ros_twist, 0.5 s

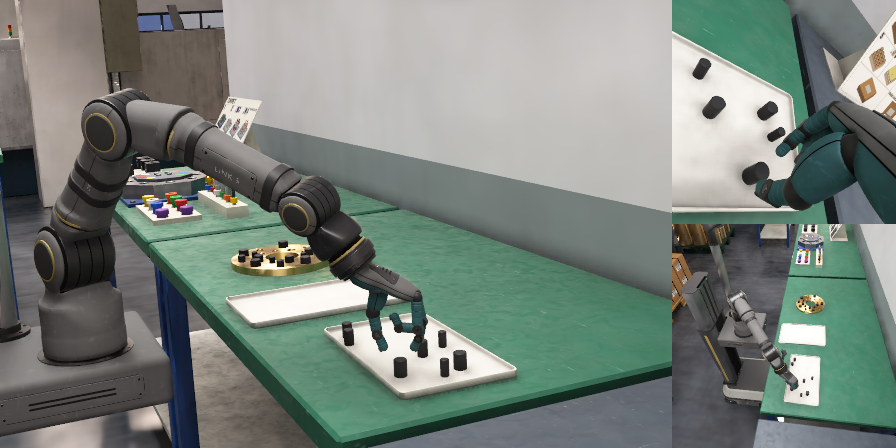R 418 -416 50, 0 0 -100, 83 -55 0, 17, tips 13 19 104, 13 60 105, 5 37 62. Base. Camera -62 -1412 441, 37 91 -20, 92 -38 -5

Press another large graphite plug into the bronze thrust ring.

twist: {linear: {x: 0.000, y: -0.001, z: -0.034}, angular: {x: 0.00, y: 0.00, z: 0.00}}
gripper: {position: 0.017}
thumb: {thumb_x: 0.000, thumb_y: 0.000, thumb_z: 0.000}
index: {index_x: 0.000, index_y: 0.000, index_z: 0.000}
middle: {middle_x: 0.000, middle_y: 0.000, middle_z: 0.000}
cmd_vel: {linear: {x: 0.000, y: 0.000}, angular: {z: 0.000}}
